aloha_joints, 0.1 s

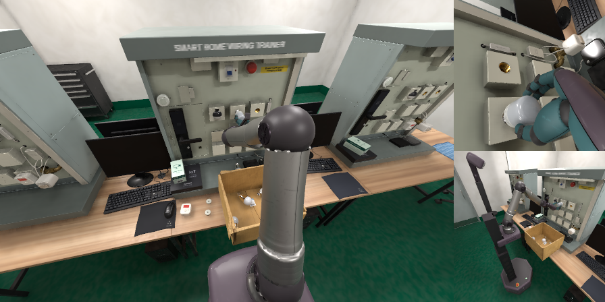R joints 7 30 13 99 65 -41 65, 712 -84 515, 100 -1 1, 0 -84 -54, 43, tips 14 17 125, 24 74 126, 6 74 126, -10 42 56, -22 42 51. Torso joints 808. Base. Head -12 43. Camera 24 137 949, 72 -15 -68, -20 -98 0
[0.126, 0.517, 0.223, 1.733, 1.137, -0.720, 1.131, 0.45, 0.014, 0.017, 0.125, 0.024, 0.074, 0.126, 0.006, 0.074, 0.126, -0.010, 0.042, 0.056, -0.022, 0.042, 0.051, 0.808, 0.000, 0.000, 0.000, -0.202, 0.751]

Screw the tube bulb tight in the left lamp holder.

[0.064, 0.568, 0.166, 1.747, 0.998, -0.885, 1.070, 0.56, 0.015, 0.009, 0.125, 0.024, 0.082, 0.126, 0.006, 0.082, 0.126, -0.011, 0.042, 0.058, -0.022, 0.042, 0.052, 0.808, 0.000, 0.000, 0.000, -0.202, 0.751]
